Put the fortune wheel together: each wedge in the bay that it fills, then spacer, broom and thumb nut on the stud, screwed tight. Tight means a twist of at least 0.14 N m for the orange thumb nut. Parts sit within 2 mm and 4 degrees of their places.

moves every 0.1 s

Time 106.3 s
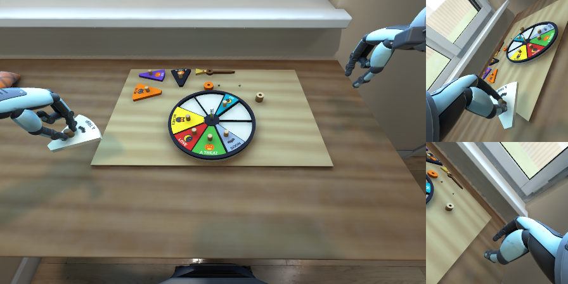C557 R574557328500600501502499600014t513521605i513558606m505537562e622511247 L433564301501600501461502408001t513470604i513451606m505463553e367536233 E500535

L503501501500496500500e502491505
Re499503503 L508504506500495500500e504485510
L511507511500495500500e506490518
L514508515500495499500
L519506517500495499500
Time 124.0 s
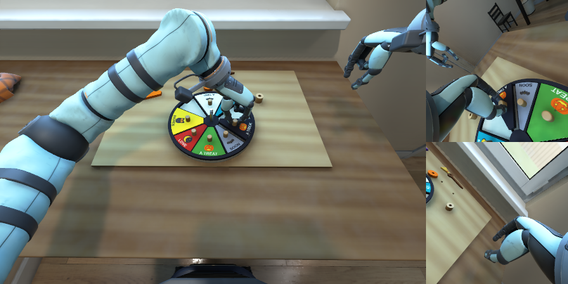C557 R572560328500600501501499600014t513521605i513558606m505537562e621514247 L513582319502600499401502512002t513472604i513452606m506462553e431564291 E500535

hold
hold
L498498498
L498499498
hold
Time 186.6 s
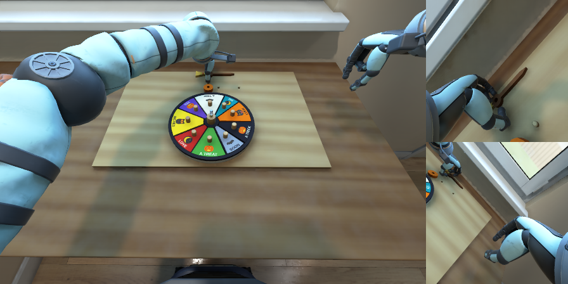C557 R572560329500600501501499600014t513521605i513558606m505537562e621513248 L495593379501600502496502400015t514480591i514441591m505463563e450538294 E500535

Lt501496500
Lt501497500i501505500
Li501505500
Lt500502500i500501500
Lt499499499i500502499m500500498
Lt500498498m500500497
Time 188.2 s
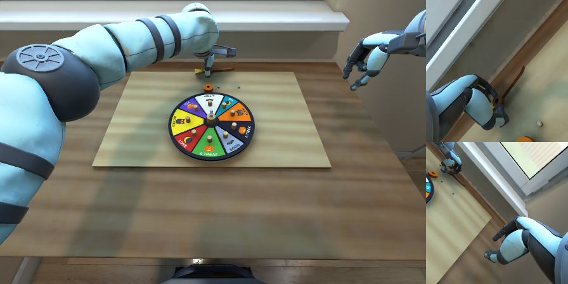C557 R572560329500600501501499600014t513521605i513558606m505537562e621513247 L495589378501600502496502400011t514477590i515445591m505463555e449535294 E500535

L499495498
hold
hold
L499496497
L499492496
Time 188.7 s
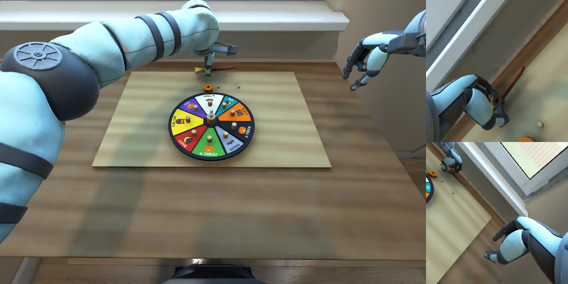C557 R572561329500600501501499600014t513521605i513558606m505537562e621514247 L496589378501600502496502400011t514477590i515445591m505462554e450536294 E500535

L498487494500499500500
L499485493500498500500
L499483489500497500500
L499484483500495500500
L499485479500491500500
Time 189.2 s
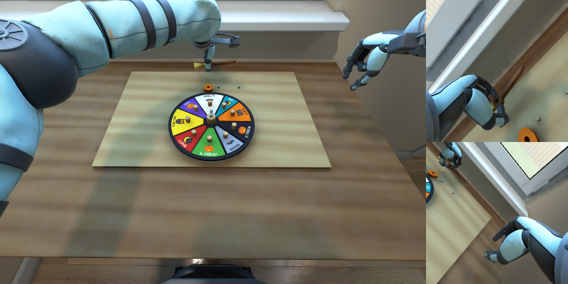C557 R572561329500600501501499600014t513521605i513558606m505537562e621514247 L496581373501600502501502400011t514477590i515445591m505462554e446529293 E500535

L499487476499487500500
L499489474499486500500e500481495
L499490475500486500500
L499492475499486500500
L499495475499486500500
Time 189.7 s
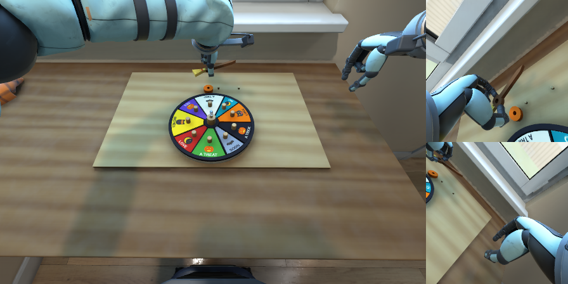C556 R572560329500600501501499600014t513521605i513558606m505537562e621513248 L495576361501600502526502403011t514477590i515445591m505462554e443517291 E500535

L500496475499486500500
L501496474499485500500
L501496474499485501500
L500497475500486501500
L501497477500486500500
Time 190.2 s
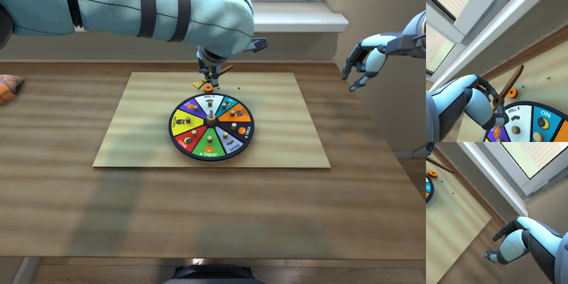C556 R572560329500600501501499600014t513521605i513558606m505537562e621513248 L496575348500600502551502414011t514477590i515445591m505462554e446509288 E500535

L501498477499486500500
L501499476499486500500
L500498475499486500500
L500498475499488501500
L501499477500489501500
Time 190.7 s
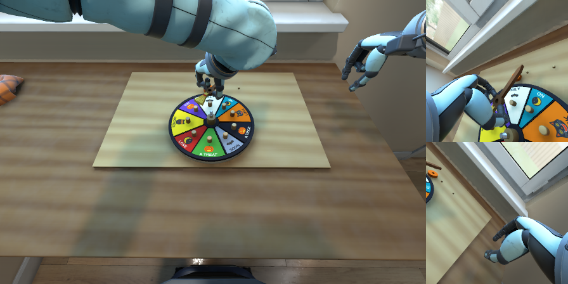C556 R572560329500600501501499600014t513521605i513558606m505537562e621513248 L496575335499600502571502429010t514477590i515445591m505462554e452503284 E500535

L500499479500491500500
L499499482499494500500
L499500485499496500500
L499500488500496500500
L499501490
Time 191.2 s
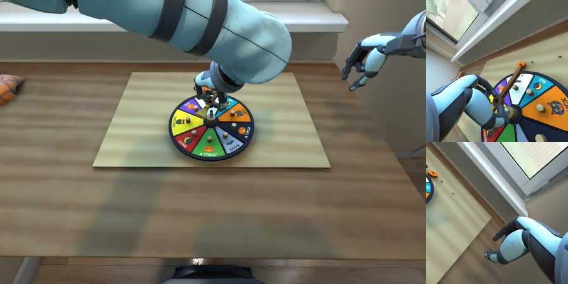C556 R572560329500600501501499600014t513521605i513558606m505537562e621513248 L496575326499600502579502438010t514477590i515445591m505462554e455499281 E500535

L499501492500499500500
L499501495499499500500
L500501498
L500500499500500500500
L499500499
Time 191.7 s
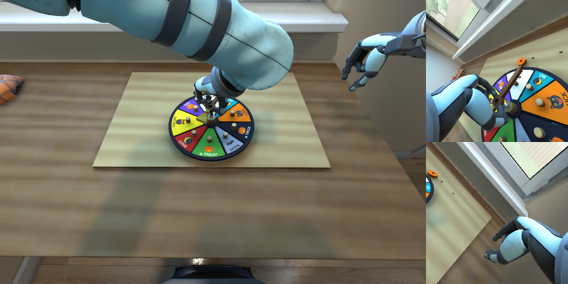C556 R572560329500600501501499600014t513521605i513558606m505537562e621513248 L497577324499600501579502439010t514477590i515445591m505462554e456499281 E500535

hold
hold
L499499499
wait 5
L499499500
hold
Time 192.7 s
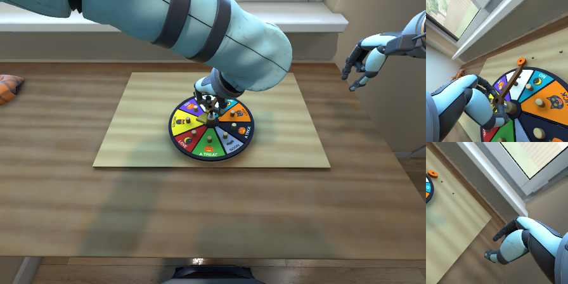C556 R572560329500600501501499600014t513521605i513558606m505537562e621513248 L496577325499600501579502439010t514477590i515445591m505462554e456499281 E500535

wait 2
L500498499
hold
L500498498
L500498498
L500499498
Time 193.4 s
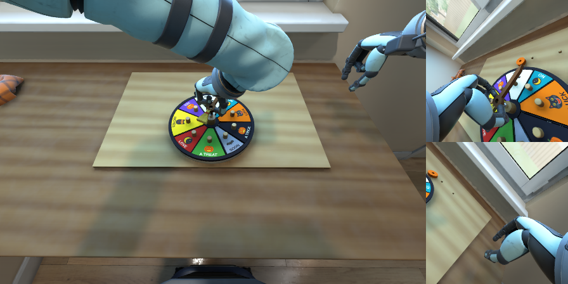C556 R572560329500600501501499600014t513521605i513558606m505537562e621513248 L497577324499600501579502439010t514477590i515445591m505462554e456499281 E500535

hold
L499500498
hold
L499500499
L499500499
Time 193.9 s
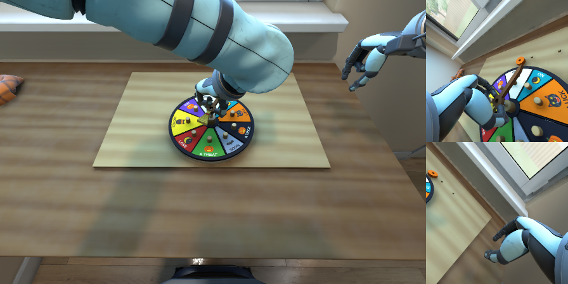C556 R572560329500600501501499600014t513521605i513558606m505537562e621513248 L497578324499600501579502439010t514477590i515445591m505462554e456499281 E500535

L499500499
L499500499
L499501499
L500501499
hold
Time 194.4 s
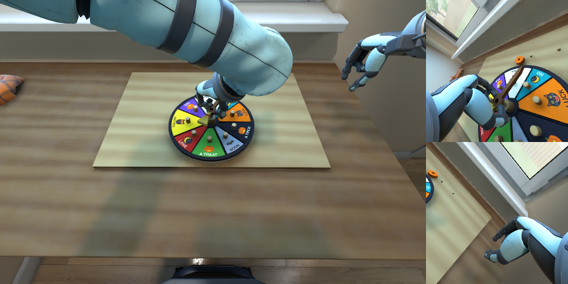C556 R572560329500600501501499600014t513521605i513558606m505537562e621513248 L497579324499600501579502439010t514477590i515445591m505462554e457500281 E500535

L499500500
L499501500
L499501499
L499501499
L499501499
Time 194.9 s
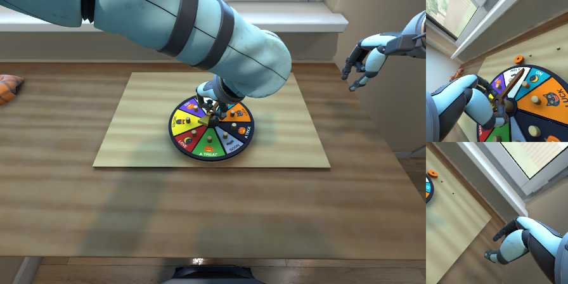C556 R572560329500600501501499600014t513521605i513558606m505537562e621513248 L497580324499600501579502439010t514477590i515445591m505462554e457501282 E500535

L499501499
L499502499t501497500
L499502499
L499501499
L499500499
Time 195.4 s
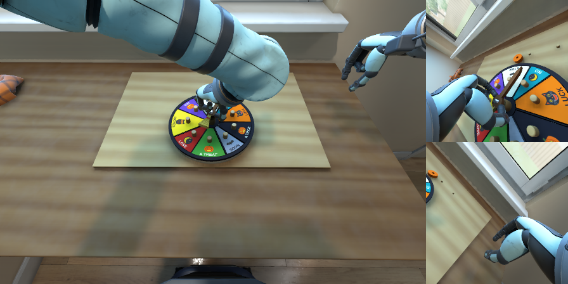C556 R572560329500600501501499600014t513521605i513558606m505537562e621513248 L497582324499600501579502439011t515477591i515446591m505462554e457501282 E500535

L499500499
L499501499
L499501499
L499500499
L500500499
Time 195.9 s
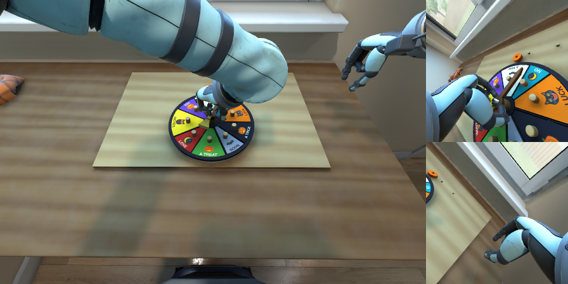C556 R572560329500600501501499600014t513521605i513558606m505537562e621513248 L497583324499600501579502439011t515477591i515446591m505462554e457502282 E500535

L500500499
L499500499
L499500499
hold
hold
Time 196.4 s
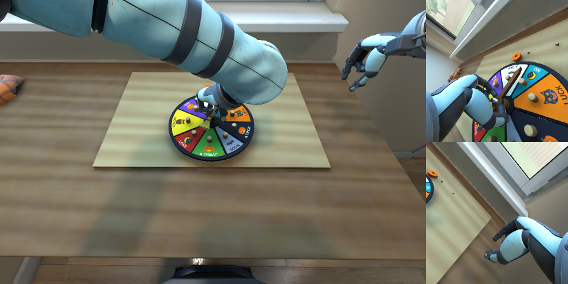C556 R572560329500600501501499600014t513521605i513558606m505537562e621513248 L497583324499600501579502439010t515477591i515446591m505462554e457502283 E500535

Lt500498499i500503499
Lt500499500i500501500
Lt500501500i500499500
Lt500501500
Lt500502500i500498500
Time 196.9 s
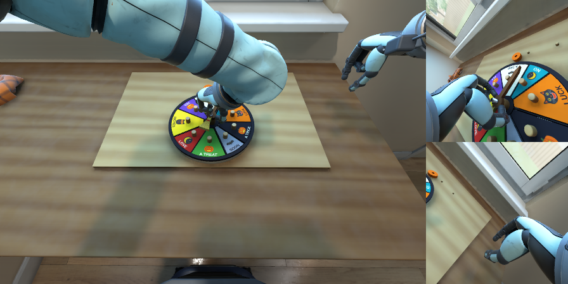C556 R572560329500600501501499600014t513521605i513558606m505537562e621513248 L497583324499600501579502439012t515478591i515445591m505462554e457502283 E500535

Lt500503500i500497500
Lt499506500i499494500m500500501
Lm500501504
Li499496500m500501506
Lm500501506
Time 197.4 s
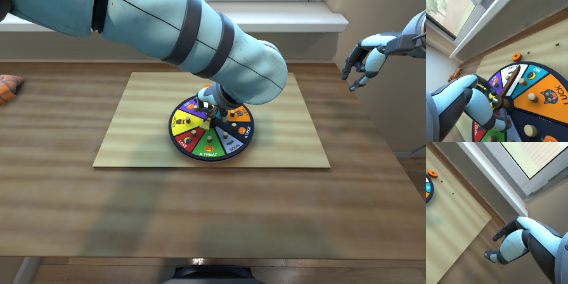C556 R572560329500600501501499600014t513521605i513558606m505537562e621513248 L497583324499600501579502439021t514484591i514439591m505463558e457502283 E500535

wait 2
Lm500500503
Lm500499503
Lm500499504
hold
L499496499
L500491499m500500502
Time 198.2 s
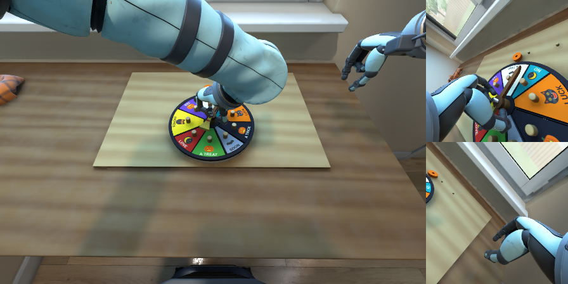C556 R572560329500600501501499600014t513521605i513558606m505537562e621513248 L497583324499600501579502439021t514484591i514438591m505463564e457502283 E500535

L500484499
L499480500m500500499
L498482509500499500500m500500498
L498487521500498500500
L499493527500498500500
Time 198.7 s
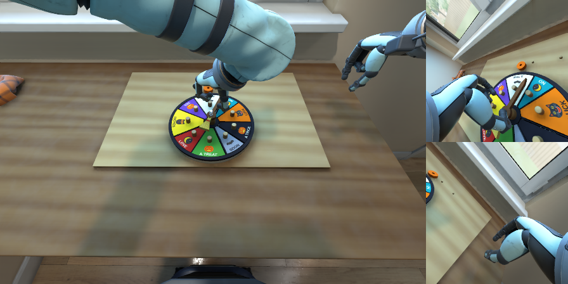C556 R572560329500600501501499600014t513521605i513558606m505537562e621513248 L497575329499600501580502440021t514484591i514438591m505463563e457500282 E500535

L498497528501498500500
L497499528501497499500
L495501528501497499500
L495502527501498500500
L495503525501498500500
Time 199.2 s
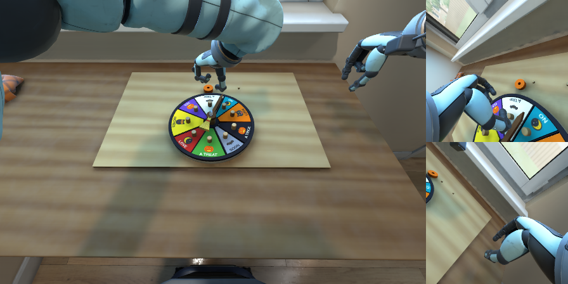C556 R572560329500600501501499600014t513521605i513558606m505537562e621513248 L496575345499600501583501444021t514484591i514438591m505463562e460510286 E500535

L496504523501498500500
L498505521501498500500
L498505517
L498504514501499499500
L498503510
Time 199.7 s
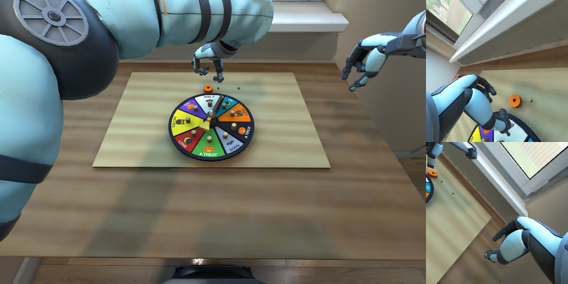C556 R572560329500600501501499600014t513521605i513558606m505537562e621513248 L495578356499600500585501447021t514484591i514438591m505463562e465521288 E500535

L498502505
L498501501501500500500
hold
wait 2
Li500499502
Lt500503506i499493508
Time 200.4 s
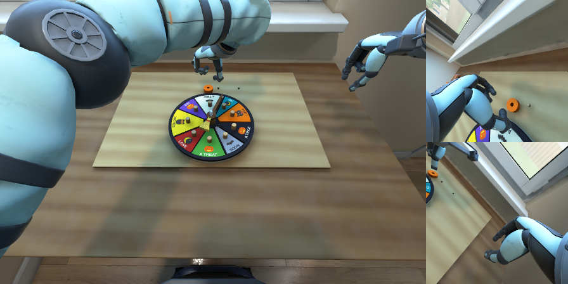C556 R572560329500600501501499600014t513521605i513558606m505537562e621513248 L495579358499600501585501448021t514484591i514438592m505463562e466523288 E500535

Lt501513512i499484513
Lt501522512i499479510
Lt500522507i501484505
Lt499515501i501491501
Lt498507499i500495499
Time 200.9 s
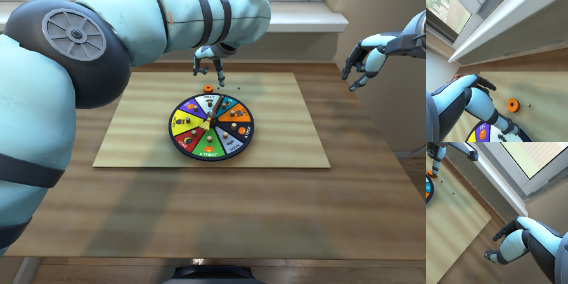C556 R572560329500600501501499600014t513521605i513558606m505537562e621513248 L495579358499600501585501448057t514508604i513414604m505463562e466523288 E500535

Li500497499
hold
Li500499500
hold
Lt500499500i500504501
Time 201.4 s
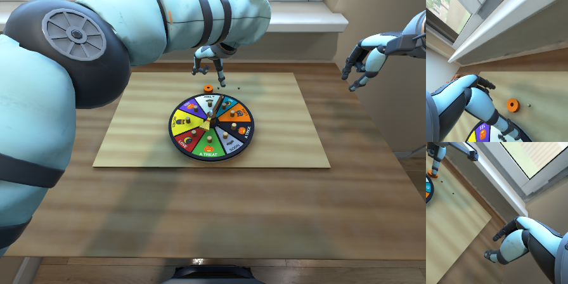C556 R572560329500600501501499600014t513521605i513558606m505537562e621513248 L495579358499600501585501448061t513511603i513411604m505463562e466523288 E500535

L499499499t500494502i500512502
L500501500500501500500t500488501
L499502501500503500500t500485501i500513500
L498503501501503500500i500511500
L498503500501503500500t500491500i500511500
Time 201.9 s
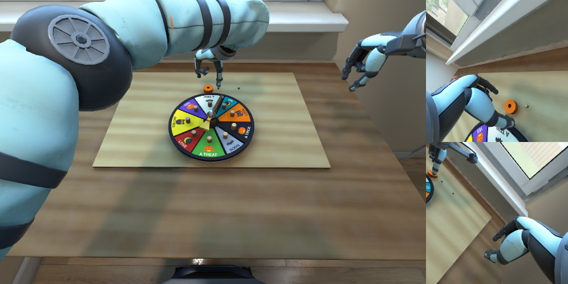C556 R572560329500600501501499600014t513521605i513558606m505537562e621513248 L495581359499600502583502445037t513495605i513429605m505463562e466524289 E500535

L498503499t500496500i500505500
L498504498500501500500t500496500i500504500
L498504498500501500500
L498504499500501500500t500497500
L498504499t500497500
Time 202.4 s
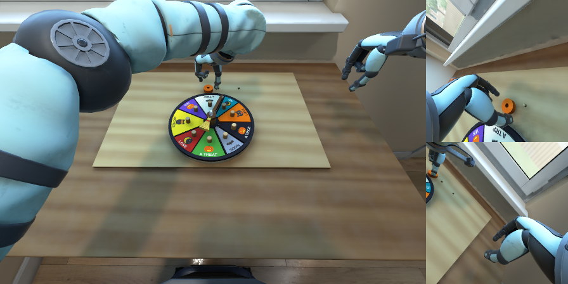C556 R572560329500600501501499600014t513521605i513558606m505537562e621513248 L494584360499600502582502443029t513490605i513434605m505463562e465525289 E500535

L499504498t500499500i500503500
L499503498i499500500
L499503498t500499500i500501500
L499504498t500498500i500499500
L499504498
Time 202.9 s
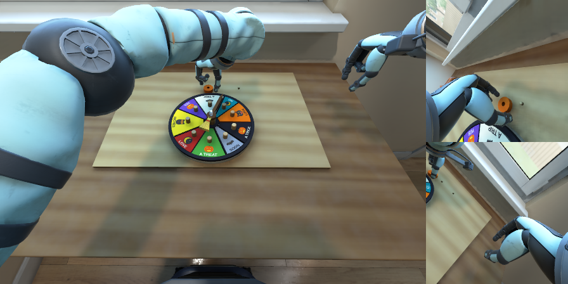C556 R572560329500600501501499600014t513521605i513558606m505537562e621513248 L495587360499600502582502443027t513488605i513435605m505463562e466527289 E500535

L499502498
L498501499
L498501499
L499501498
L499500498
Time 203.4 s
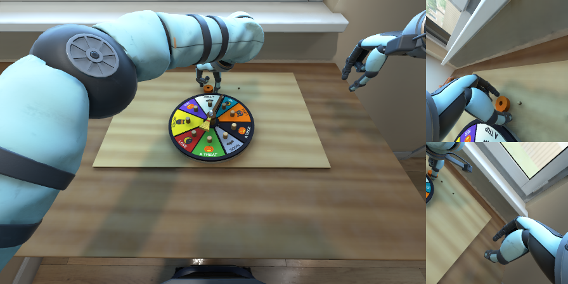C556 R572560329500600501501499600014t513521605i513558606m505537562e621513248 L495589360499600502582502443026t513488605i513435605m505463562e466528290 E500535

L499500499
hold
hold
L498499498
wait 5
L498498497
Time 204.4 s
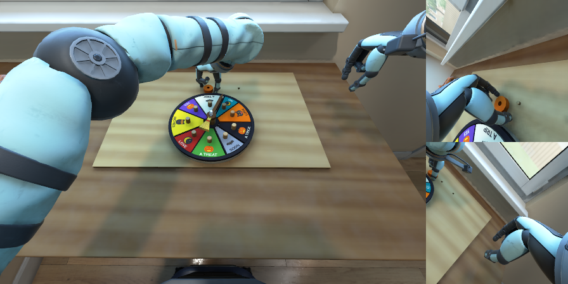C556 R572560329500600501501499600014t513521605i513558606m505537562e621513248 L495589360499600502582502443026t513488605i513435605m505463562e466529290 E500535

hold
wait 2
Lt500496500i500505500
Lt500495500
Lt500495500i500505500
Lt500495500i500505500
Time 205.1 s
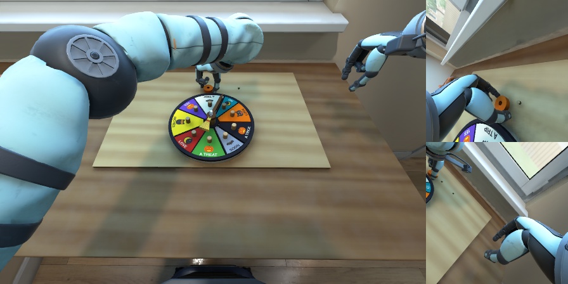C556 R572560329500600501501499600014t513521605i513558606m505537562e621513248 L494589360499600502582502443020t513484605i513439605m505463562e466528290 E500535

Lt500495500i500505500
Lt500495500i500506500
Lt500498500i500504500
Lt500496499i501505499
Lt500492498i501508498m500500497
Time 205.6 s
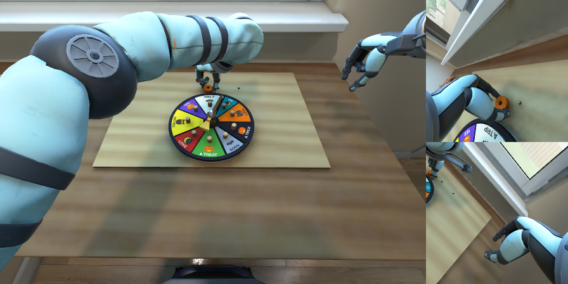C556 R572560329500600501501499600014t513521605i513558606m505537562e621513248 L494589360499600502582502443015t513481605i513443606m505463562e466528290 E500535

Lt500489497i501510497
Lt501488497i501511497
Lm500500497
hold
Lm500500497
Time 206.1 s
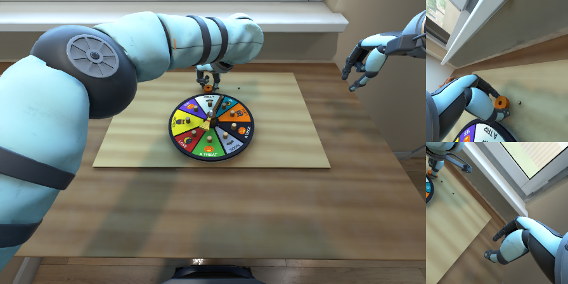C556 R572560329500600501501499600014t513521605i513558606m505537562e621513248 L494589360499600502582502443013t513479604i513444605m506463557e466528290 E500535

hold
L499497498m500500497
L499494497
L499490497
L499485497m500499498
L499481496
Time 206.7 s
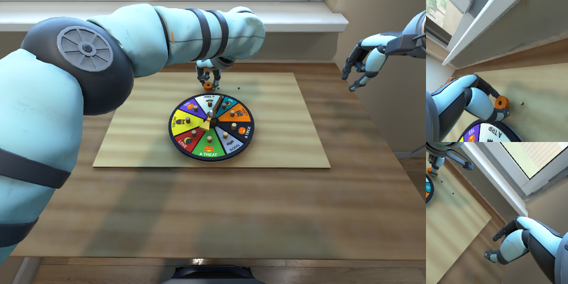C556 R572560329500600501501499600014t513521605i513558606m505537562e621513248 L495585359499600502582502443013t513479604i513444605m506463554e465526289 E500535

L499480492
L498480486
L499481479e491476495
L499482473
L499484470
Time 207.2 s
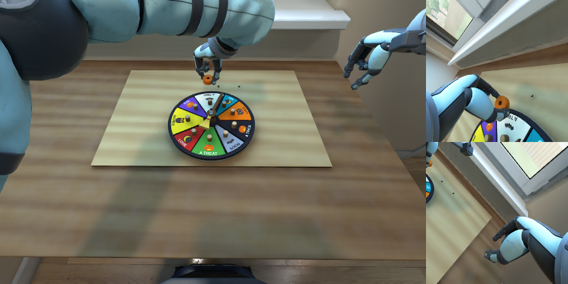C557 R572560328500600501501499600014t513521605i513558606m505537562e621514247 L495576350499600502582502443014t513479604i513444605m506462553e461513286 E500535

L500484468499500500500
L500488468
L501491470
L502494472
L502496474
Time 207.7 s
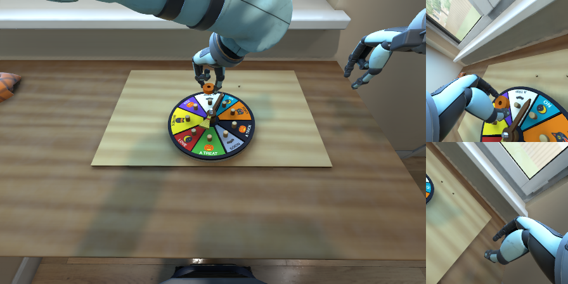C557 R574558329500600501502499600014t513521605i513558606m505537562e622512247 L498569335499600502581502441014t513479604i513444605m506462553e458499283 E500535

L501498477
L500500480
L500500484
L500500487
L500500490
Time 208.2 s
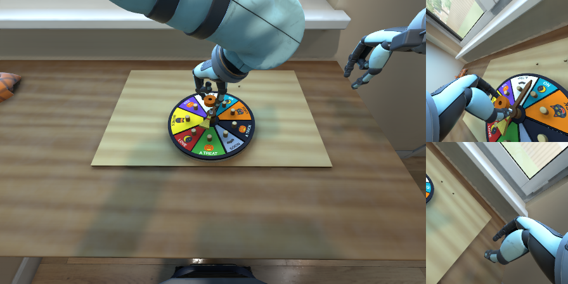C557 R574558329500600501502499600014t513521605i513558606m505537562e622512247 L499569326499600502581502441014t513479604i513444605m506462553e458494279 E500535

L499500494
L499500497
L499500499
L499500499
L498500499
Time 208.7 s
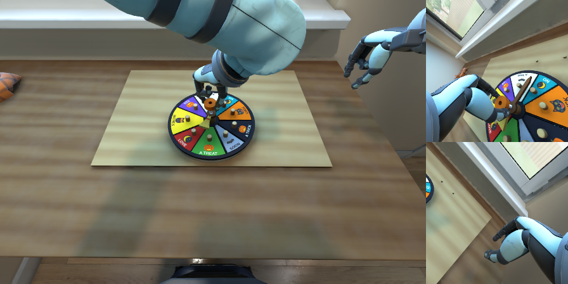C557 R574558329500600501502499600014t513521605i513558606m505537562e622512247 L499570324499600501581502441014t513479604i513444605m506462553e458494279 E500535

hold
L499499499
hold
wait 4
L500498500
hold
